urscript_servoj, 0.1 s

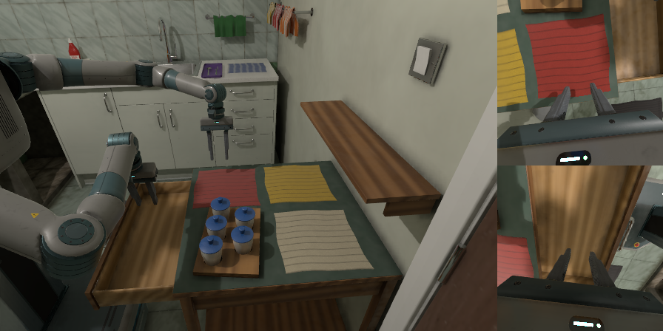R joints 61 16 -83 115 -118 89 4, 449 56 809, 1 19 -98, -100 0 -1, 46. L joints 77 40 -86 75 92 -77 -56, 706 271 849, 0 -21 -98, -100 0 1, 50. Torso joints 708. Base. Camera 764 -714 1437, 5 84 -54, 100 -8 -2
servoj([1.0667, 0.2874, -1.4532, 2.0065, -2.0551, 1.5463, 0.0736]) # right
rq_move(164) # right
servoj([1.3463, 0.6979, -1.4981, 1.3108, 1.5983, -1.3394, -0.9819]) # left
rq_move(156) # left
set_torso([0.708])
set_base([0.000, 0.000, 0.0000])

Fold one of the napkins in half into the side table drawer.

servoj([1.1163, 0.2546, -1.4154, 1.8236, -1.9861, 1.5088, -0.0687]) # right
rq_move(161) # right
servoj([1.3280, 0.6650, -1.4965, 1.2308, 1.5927, -1.3240, -1.0305]) # left
set_base([0.000, 0.000, 0.0001])
